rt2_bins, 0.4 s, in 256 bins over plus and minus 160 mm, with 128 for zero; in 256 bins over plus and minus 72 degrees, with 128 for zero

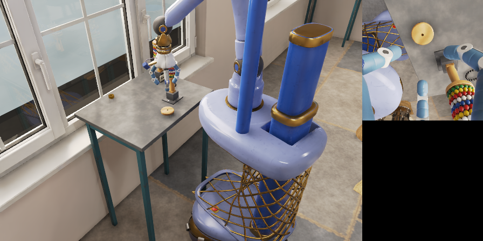R 313 216 951, 0 0 -100, 84 -54 0, 66, tips 0 -41 143, 35 21 143, -36 20 143. Base. Camera -609 891 1609, 62 -51 -60, -64 -76 -2

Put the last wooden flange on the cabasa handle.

0 128 130 70 128 128 128 137 128 128 128 128 128 128 128 128 128 128 128 128
